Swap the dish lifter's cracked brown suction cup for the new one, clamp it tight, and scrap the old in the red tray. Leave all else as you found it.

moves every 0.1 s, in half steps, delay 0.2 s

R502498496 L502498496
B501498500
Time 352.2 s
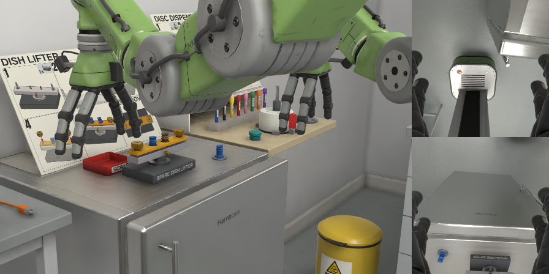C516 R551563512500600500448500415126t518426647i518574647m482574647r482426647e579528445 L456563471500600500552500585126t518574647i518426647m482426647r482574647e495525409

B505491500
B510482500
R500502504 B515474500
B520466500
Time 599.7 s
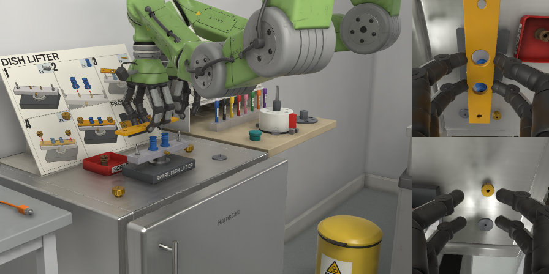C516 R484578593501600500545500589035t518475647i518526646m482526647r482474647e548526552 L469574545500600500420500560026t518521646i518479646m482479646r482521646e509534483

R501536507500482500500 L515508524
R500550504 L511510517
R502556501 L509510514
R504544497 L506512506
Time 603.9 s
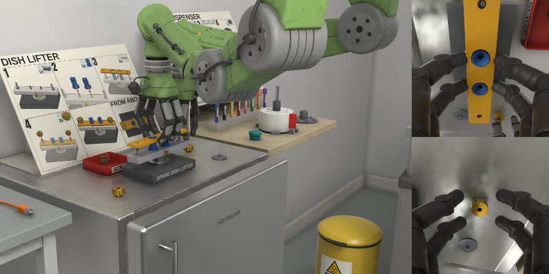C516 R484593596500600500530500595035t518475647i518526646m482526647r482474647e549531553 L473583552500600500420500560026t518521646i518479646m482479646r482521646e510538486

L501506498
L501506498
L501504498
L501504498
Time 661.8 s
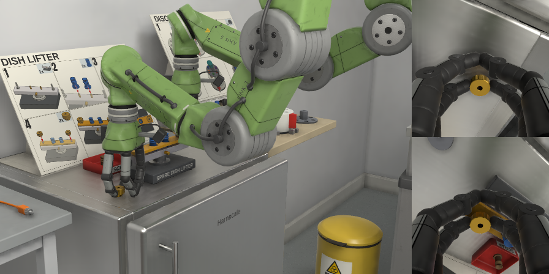C516 R488583565500600501485501401000t518496645i518506645m482517646r482482646e558541539 L459602512501600500471500404000t518504645i518494646m482483646r482517646e515557462

R498500487497576501500
R498498487500576500500e494504499
R498498490500568500500
R498500492500556500500
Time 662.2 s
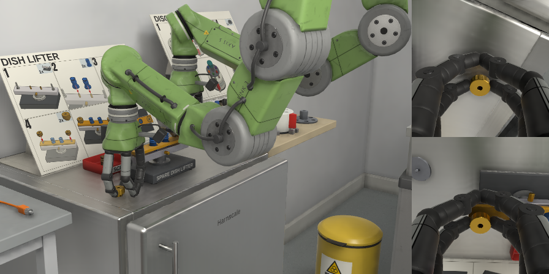C516 R487583563500600500434500425000t518496645i518506645m482517646r482482646e557543538 L459602512501600500471500404000t518504645i518494646m482483646r482517646e515557462

R501498494500534500500
R503498495500514500500
hold
hold
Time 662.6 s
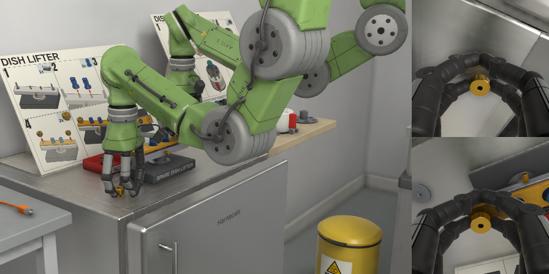C516 R486583562500600501416501446000t518496645i518506645m482517646r482483646e556544538 L459602512501600500471500404000t518504645i518494646m482483646r482517646e515557462

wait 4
R503498499500500500500
hold
hold
hold
Rt500513492i500479488m500476489r500524489
Rt500503497i500492494m500486494r500515494
Rt500488501i500509500m500500499r500501499
Rt500481501i500519501m500506500r500494500
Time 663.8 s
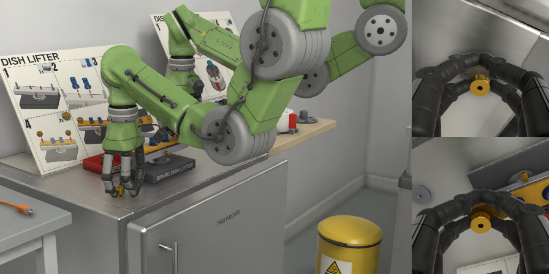C516 R486583563500600500415501447000t518495645i518505645m482517646r482483646e556544538 L459602512501600500471500404000t518504645i518494646m482483646r482517646e515557462

Rm500507500r500493500
Rt500490501r500493501
Rr500497500
Rm500500501r500499500
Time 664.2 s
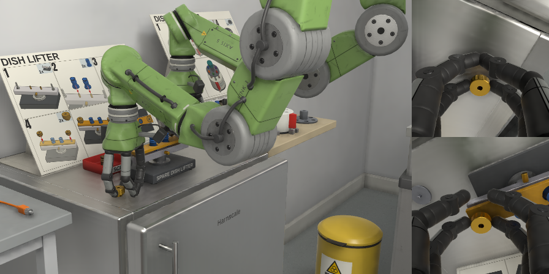C516 R486583562500600501415501447028t518477646i518521646m482523646r482477646e556544538 L459602512501600500471500404000t518504645i518494646m482483646r482517646e515557462

Rm500499500
hold
R503498499500488500500
R508498502500462500500
R510498507500434500500
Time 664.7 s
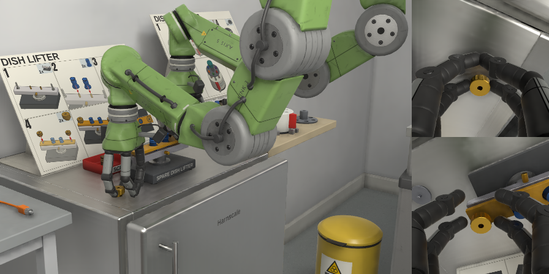C516 R486583562500600501416501446033t518476647i518524646m482524646r482476646e556544538 L459602512501600500471500404000t518504645i518494646m482483646r482517646e515557462

R509498512500410500500
R509498514500396500500
R508500515500390500500
R505500516500390500500
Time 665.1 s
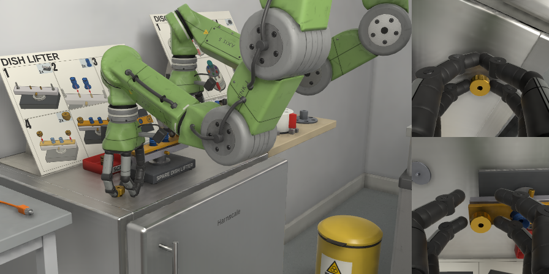C516 R487583564500600500457501410033t518476647i518524646m482524646r482476646e557541539 L459602512501600500471501404000t518504645i518494646m482483646r482517646e515557462

R500498513500390500500
R495498513500388500500
R492498514500388500500
R492498511500390500500
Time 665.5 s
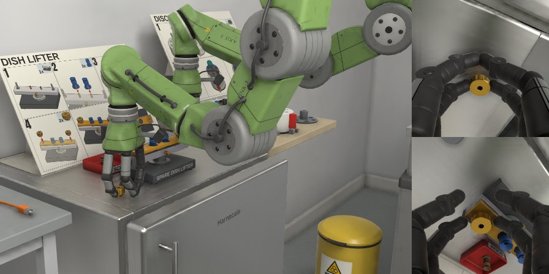C516 R487583568500600500537500407033t518476647i518524646m482524646r482476646e557538540 L459602512501600500471500404000t518504645i518494646m482483646r482517646e515557462

R487498507502390501500
R486498506502390501500
R485498503500388500500
R487498500500388500500
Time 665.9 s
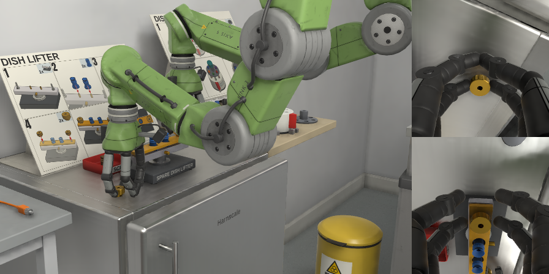C516 R485583570500600500594500465033t518476647i518524646m482524646r482476646e555533541 L459602512501600500471500404000t518504645i518494646m482483646r482517646e515557462

R486496497499390502500
R486496492499390502500
R488498489500388500500
R491498486502396501500e495478497 Le498500504
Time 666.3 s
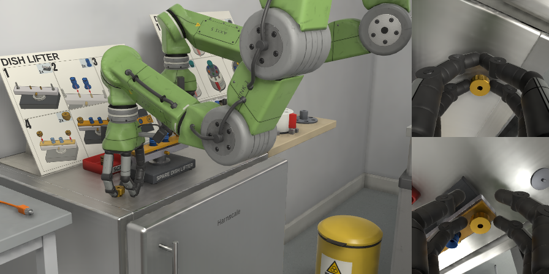C516 R481583570500600500589500546033t518476647i518524646m482524646r482476646e552529542 L459602512501600500471500404000t518504645i518494646m482483646r482517646e515557462

R495498488499414502500
R498498490499438502500
R500498496500470500500
hold
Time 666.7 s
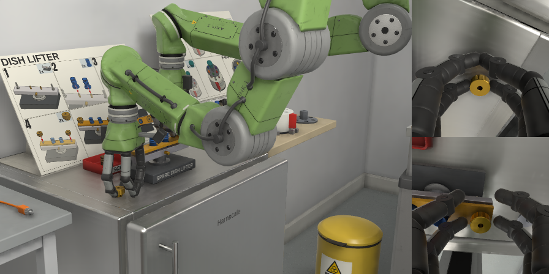C516 R479583568500600500537500593033t518476647i518524646m482524646r482476646e552525541 L459602512501600500471500404000t518504645i518494646m482483646r482517646e515557462

R503500499500500500500
R503500499
hold
Rt500505500i500496500m500496500r500505500
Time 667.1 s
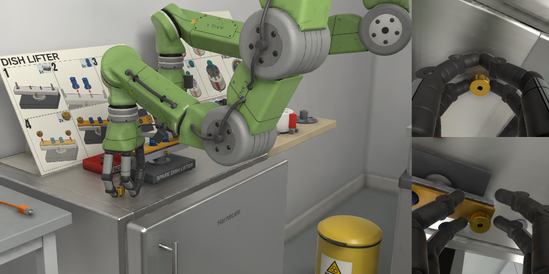C516 R479583567500600500529500596033t518476647i518524646m482524646r482476646e552525541 L459602512501600500471500404000t518504645i518494646m482483646r482517646e515557462

hold
Rt500506500i500496500m500496500
Rt500505500i500496500m500496500r500505500
Rt500505500i500496500m500496500r500505500
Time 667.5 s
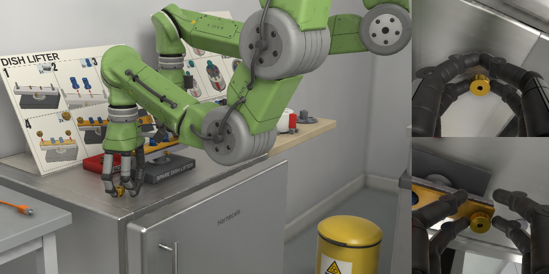C516 R479583567500600500530500595024t518481647i518521646m482520646r482479647e552525541 L459602512501600500471500404000t518504645i518494646m482483646r482517646e515557462

Rt500505500i500496500m500496500r500500499
Rt500505500i500496501m500501500r500499500
Rt500505500i500496501m500501500
Rt500505500i500495500
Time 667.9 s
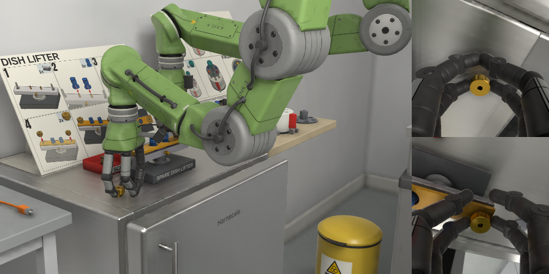C516 R479583567500600500530500595014t518487647i518517646m482519647r482479647e552525541 L459602512501600500471500404000t518504645i518494646m482483646r482517646e515557462

Rt500505500i500494500
Rt500505500i500494500
Rt500505500i500494500
Rt500503500i500494500
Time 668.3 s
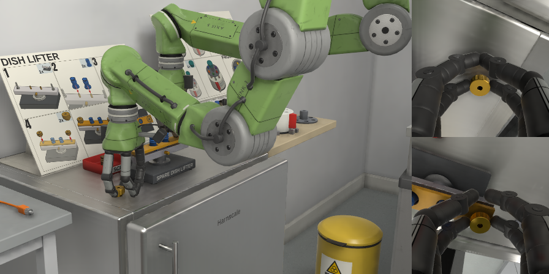C516 R479583567500600500530500595002t518493647i518511647m482520647r482479647e552525541 L459602512501600500471500404000t518504645i518494646m482483646r482517646e515557462

Rt500503499i500496498m500495499r500505499
Rt500509496i500487494m500486496r500514496
Rt500501499i500496499m500495500r500501500
Rt500507497i500489496m500492497r500509497
Rt500513493i500480490m500482492r500519492
Rt500519489i500473484m500474487r500527487
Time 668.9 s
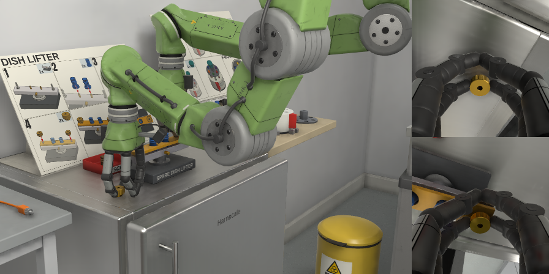C516 R479583567500600500530500595000t518495647i518507647m482517647r482481647e552525541 L459602512501600500471500404000t518504645i518494646m482483646r482517646e515557462

Ri500473484m500475488
R502498501500510500500t500518490r500526488
R504496505500528500500
R506498506502548501500
R508498506502566501500
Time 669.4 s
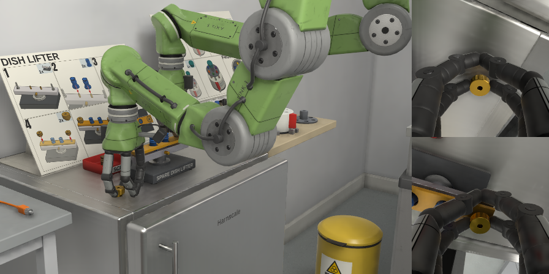C516 R479583568500600500535500594000t518497646i518506647m482516646r482482646e552526541 L459602512501600500471500404000t518504645i518494646m482483646r482517646e515557462

R510498507500574500500
R510498507500576500500
R511498506500578500500
R512498504500578500500
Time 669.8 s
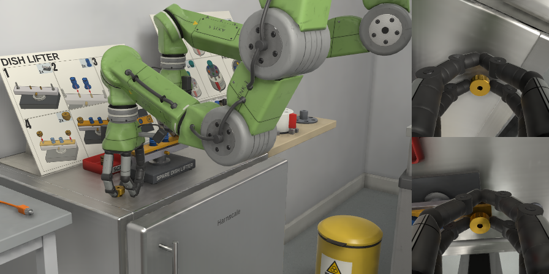C516 R481583569500600500575500566000t518497646i518506647m482517646r482482646e552528541 L459602512501600500471500404000t518504645i518494646m482483646r482517646e515557462

R511498501500578500500
R512498499500576500500
R512498499500576500500
R513498498500578500500
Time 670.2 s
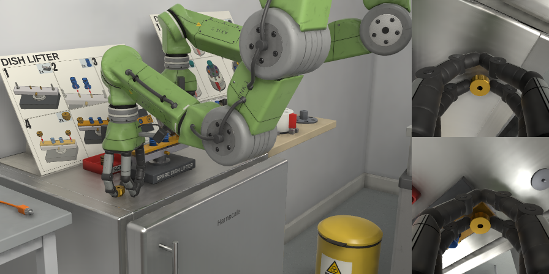C516 R483583570500600500599500513000t518497646i518506647m482517646r482482646e554532541 L459601512501600500471500404000t518504645i518494646m482483646r482517646e515557462

R514498496500578500500
R512498495500578500500
R511498492500576500500
R511498492500576500500
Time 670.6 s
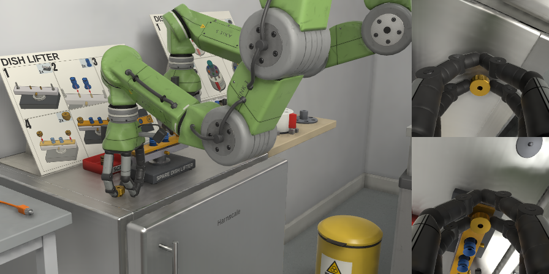C516 R485583570500600500590500457000t518497646i518506647m482517646r482482646e556535541 L459602512501600500471500404000t518504645i518494646m482483646r482517646e515557462

R509498491500578500500
R508498489500578500500
R507498488500576500500
R507498488500578500500
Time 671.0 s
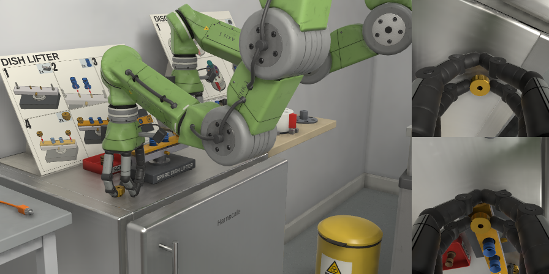C516 R487583568500600500551500414000t518497646i518506647m482517646r482482646e557538540 L459602512501600500471500404000t518504645i518494646m482483646r482517646e515557462

R504496488500578500500
R502496488500576500500e499504497
R500498487500576500500
R498498487500578500500
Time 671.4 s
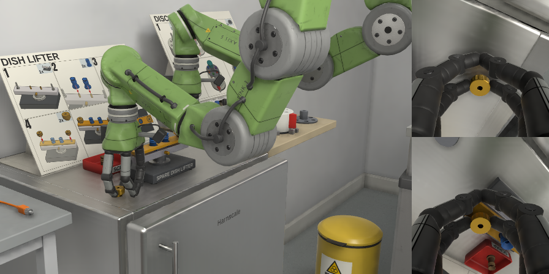C516 R488583566500600500496500400000t518497646i518506647m482517646r482482646e558541539 L459602512501600500471500404000t518504645i518494646m482483646r482517646e515557462

R497498489500578500500
R494498490500578500500
R494498490500570500500
R497498494499556502500
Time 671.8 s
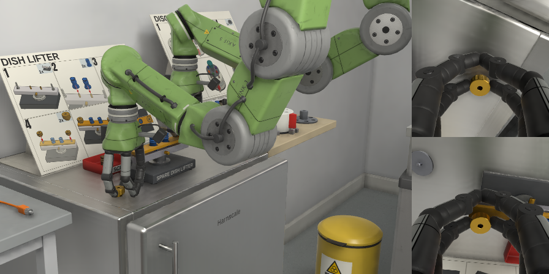C516 R487584564501600500441501419000t518497646i518506647m482517646r482482646e556543538 L459602512501600500471500404000t518504645i518494646m482483646r482517646e515557462

R497498496499538502500
R501498498500518500500
hold
hold
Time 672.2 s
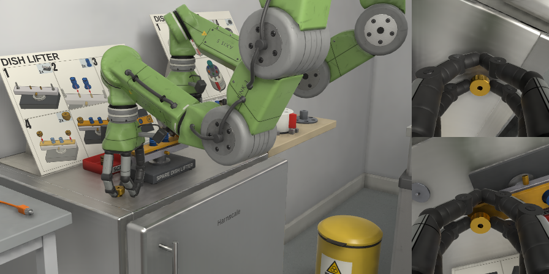C516 R486584562500600500416500445000t518497646i518506647m482517646r482482646e556544538 L459602512501600500471500404000t518504645i518494646m482483646r482517646e515557462

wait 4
Ri500474485r500525489
Rt500510494i500482489m500481492r500519492
Rt500494499i500501497m500495498r500506498
Rt500482500i500515499m500505500r500495500
Rt500481501i500518501m500507501r500493501
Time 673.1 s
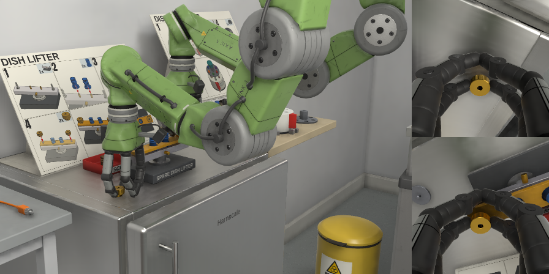C516 R486584562500600500416500446000t518496646i518506646m482517646r482482646e556544539 L459602512501600500471501404000t518504645i518494646m482483646r482517646e515557462

Rm500507500r500493500
Rm500504500
Rm500501500r500499500
hold
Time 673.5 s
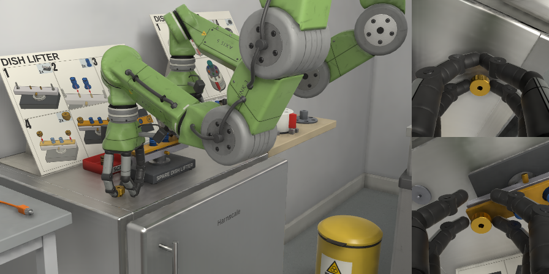C516 R486583563500600500416500446029t518477647i518522646m482524647r482476646e556544539 L459602512501600500471500404000t518504645i518494646m482483646r482517646e515557462

hold
R503498499502496501500
R504500500502474501500
R507500504500448500500
R511500508500420500500
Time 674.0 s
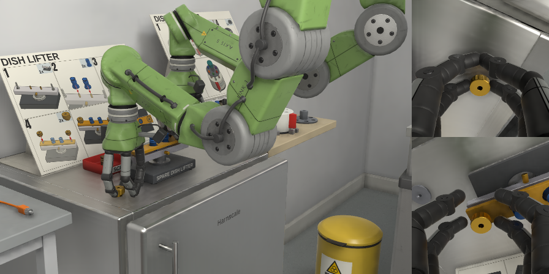C516 R486583563500600501418500443032t518476647i518524647m482524647r482476646e556544538 L459602512501600500471500404000t518504645i518494646m482483646r482517646e515557462

R512498511500400500500
R510498515500392500500
R505496516500390500500
R500498516500388500500
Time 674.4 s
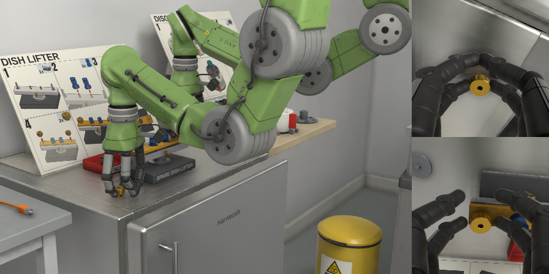C516 R488584565500600500468500405032t518476647i518524647m482524647r482476646e558541539 L459602512501600500471500404000t518504645i518494646m482483646r482517646e515557462

R499498515500388500500
R495498513500390500500
R492500511502390501500
R488498509502388501500e491474504 Le499502502
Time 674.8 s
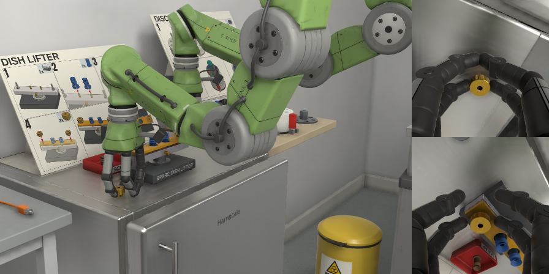C516 R487583568500600500549500413032t518476647i518524647m482524647r482476646e557537540 L459602512501600500471500404000t518504645i518494646m482483646r482517646e515557462

R488498505502388501500
R487498502500390500500
R485498499500390500500
R484498496502390501500
